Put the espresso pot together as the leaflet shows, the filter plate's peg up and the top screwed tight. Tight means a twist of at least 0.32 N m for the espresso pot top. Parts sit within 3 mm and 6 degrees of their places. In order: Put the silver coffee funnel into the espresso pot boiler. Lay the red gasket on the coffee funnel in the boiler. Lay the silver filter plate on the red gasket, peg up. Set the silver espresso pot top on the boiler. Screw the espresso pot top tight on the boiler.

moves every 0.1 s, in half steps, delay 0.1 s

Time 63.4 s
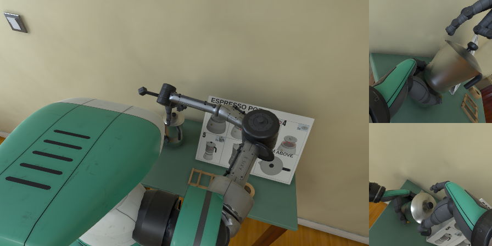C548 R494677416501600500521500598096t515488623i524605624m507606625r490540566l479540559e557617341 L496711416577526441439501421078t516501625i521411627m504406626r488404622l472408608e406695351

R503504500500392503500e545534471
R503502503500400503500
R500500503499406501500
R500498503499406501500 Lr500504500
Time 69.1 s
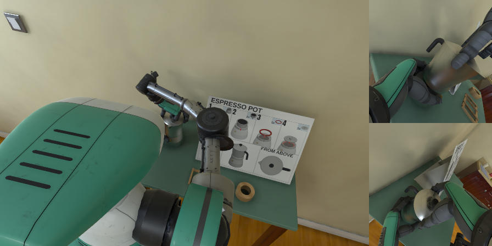C548 R494684416500600501599500489088t515494625i523598626m506597625r490543556l478542551e526628354 L496711416577526441439501421078t516501625i521410626m504406626r488404622l472407608e406695351

R499496496497556500500e439492500 Lr500505501l501501500
R499494499500538500500
R499494499500520500500
Rt501524502
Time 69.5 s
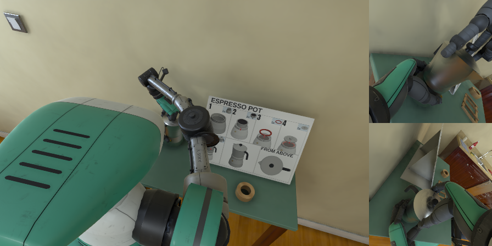C548 R494685416500600500589500454088t516494625i523598626m506597625r490543556l478542551e514627355 L496711416577526441439501421078t516501625i521410626m504406626r488404622l473408608e406695351

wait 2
Rt500521502i499488501
Rt500509502i499494501m500495500
Rt500499500i500501500m500501500
Rt500499500
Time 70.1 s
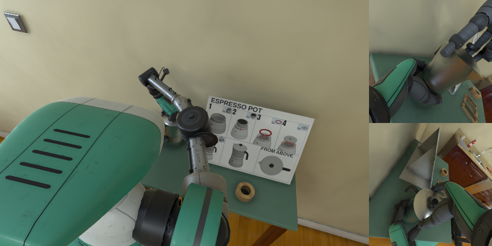C548 R494685416500600500589500454089t516493625i523599625m506597625r490543556l478542551e513628355 L496711416577526441439501421078t516501625i521410627m504406626r488404622l473407608e406695351

R499496499t500499500i500501500m500502500 Lr501504500
Rt500499500i500501501m500502500
Rt500497499i499499501m500503500
Rt499497499i500502500m500507500r500500503l501498502
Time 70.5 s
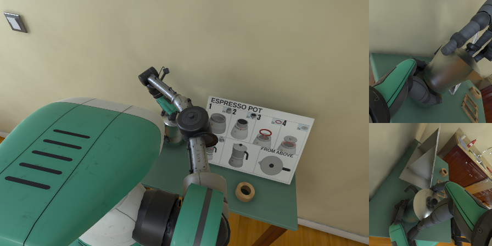C548 R494684416500600500589500453095t516492624i524603625m506600625r490543556l478542551e513628355 L496711416577526441439501421078t516501625i521410626m504406626r488403622l473407608e406695351

Rt499497499i500504499m500506500r500499504l500499503
Ri500504499r500498507l501498506
Rl500499504
Ri500501500r500501503l500500503
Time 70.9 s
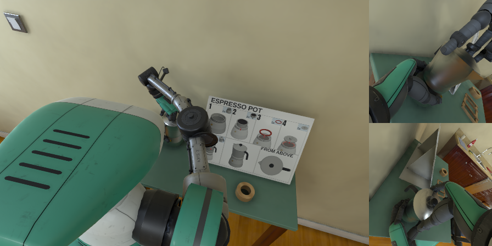C548 R494684416500600500589500454096t516489623i524606624m506607626r490541562l479540556e513628355 L496711416577526441439501421078t516501625i521410626m504405626r488403622l473407608e406695351

Ri500499500r500500502l500500502
Rr500500502
Lr500505501l499502501
R500492500r500499501l501500501
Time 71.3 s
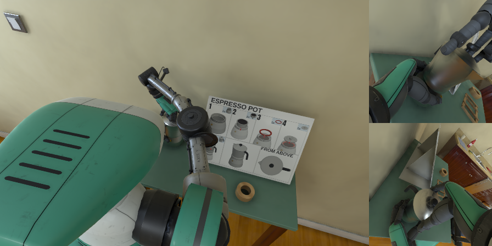C548 R494684416500600500588500453096t515488623i523604625m506607625r490541565l478539559e513628355 L496711416577526441439501421078t516501625i521410626m504405626r488403622l473407608e406695351

R500480500500496500500i500503499
R500470500500488500500
R500468500500478500500
R500478500500460500500i500501500 Lr500504500
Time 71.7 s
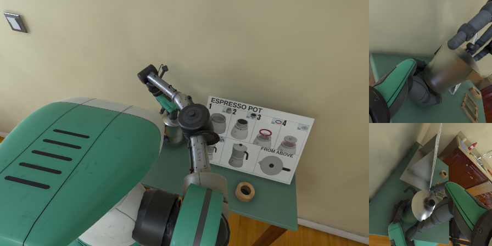C548 R494680416500600500591500458096t515488623i523605624m506607625r490540566l479539559e513625355 L496711416577526441439501421078t516501625i521410626m504406626r488404622l472408608e406695351

R500490500500442500500e559492496
R501496501500418500500e576486493
R501498501500398500500
R501496501500386500500e594458474
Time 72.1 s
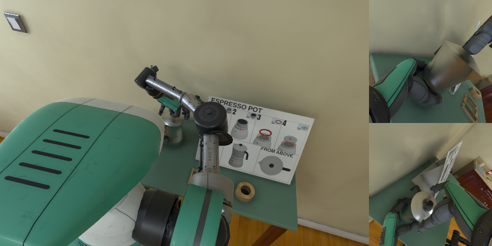C548 R494678416500600500600500502096t515488623i523606624m506607625r490540566l479539559e524622354 L496711416577526441439501421078t516501625i521410626m504406626r488404622l472408608e406695351

R499500499500384500500
R500500500500382500500
R500500500500382500500
R501498499501382501500
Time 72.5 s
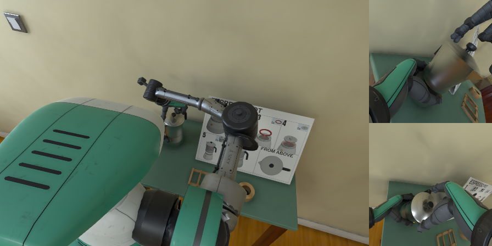C548 R494678416501600500567500574096t515488623i523606624m506607625r490540566l479539559e543616348 L496711416577526441439501421078t516501625i521410626m504405626r488403622l472408608e406695351

R501500499500384503500
R503500500499386501500e578520450
R501502501499390501500
R501500501500394503500
